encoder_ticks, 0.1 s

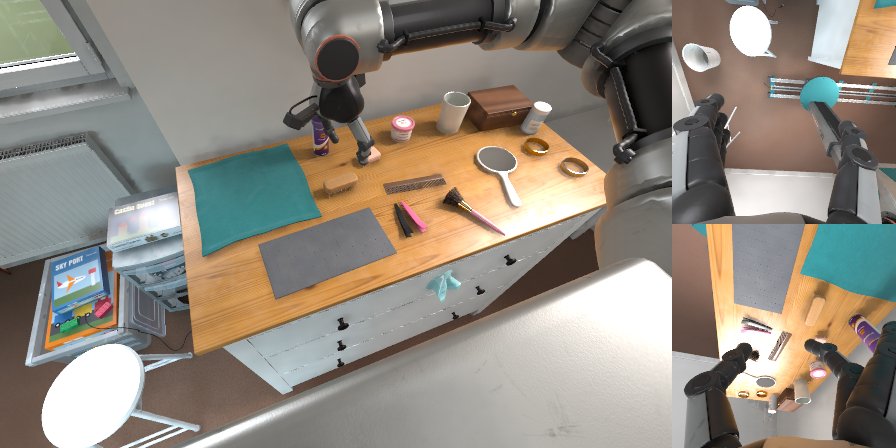R joints 102 38 -97 120 94 -96 60, 537 -200 247, 5 -18 -98, 93 36 -1, 61, tips 0 -47 145, 23 103 129, 0 32 147, -23 103 129. L joints 22 118 -7 120 -59 91 -67, 324 429 388, 0 0 -100, 0 -100 0, 126, tips 0 76 145, 23 -74 147, 0 -74 147, -23 -74 147. Torso joints 872. Base. Head -20 55. Camera 118 -25 631, 54 -20 -82, -35 -94 0
3207,2484,946,3411,3112,958,2726,61,0,-47,145,23,103,129,0,32,147,-23,103,129,2300,3391,1963,3412,1374,3080,1283,126,0,76,145,23,-74,147,0,-74,147,-23,-74,147,872,0,0,2048,1816,2673

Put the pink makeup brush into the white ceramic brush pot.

3207,2535,910,3416,3107,947,2842,50,0,-38,145,23,102,130,0,27,147,-23,102,130,2298,3392,1965,3412,1374,3080,1284,126,0,76,145,23,-74,147,0,-74,147,-23,-74,147,871,0,0,2048,1816,2673
